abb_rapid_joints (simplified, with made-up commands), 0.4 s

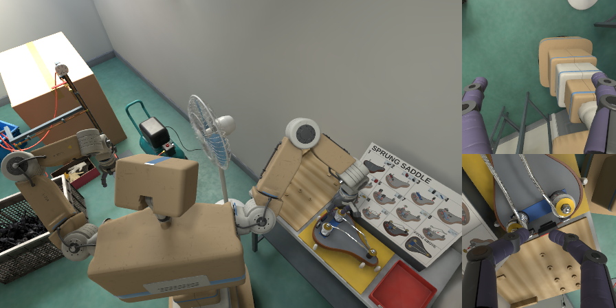R joints 142 28 85 116 49 29 19, 90 -614 182, 0 0 -100, -8 100 0, 23, tips 0 -20 146, 0 20 146. L joints 134 34 -105 117 -84 36 -100, 331 238 264, 0 0 -100, 0 -100 0, 126, tips 0 75 146, 0 -74 147. Torso joints 497. Base. Camera -374 -193 1203, 63 -3 -77, -13 -99 -7
T_ROB_R: MoveAbsJ [141.8,27.9,85.1,115.6,49.2,28.9,19.1], v10, fine, tool0;
T_ROB_R: g_MoveTo 23.2;
T_ROB_R: Set_thumb [0.0,-20.1,146.1];
T_ROB_R: Set_index [0.0,19.7,146.2];
T_ROB_L: MoveAbsJ [133.9,33.9,-104.6,116.6,-83.6,35.7,-99.8], v10, fine, tool0;
T_ROB_L: g_MoveTo 126.1;
T_ROB_L: Set_thumb [0.0,74.6,146.0];
T_ROB_L: Set_index [0.0,-74.1,146.5];
Set_torso [496.6];
Set_base [0.0,0.0,0.0];

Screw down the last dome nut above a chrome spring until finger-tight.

T_ROB_R: MoveAbsJ [138.7,27.0,81.5,118.9,54.1,27.5,-29.3], v40, fine, tool0;
T_ROB_R: g_MoveTo 23.4;
T_ROB_R: Set_thumb [0.0,-20.6,146.1];
T_ROB_R: Set_index [0.0,20.4,146.1];
Set_base [-0.3,0.1,0.0];
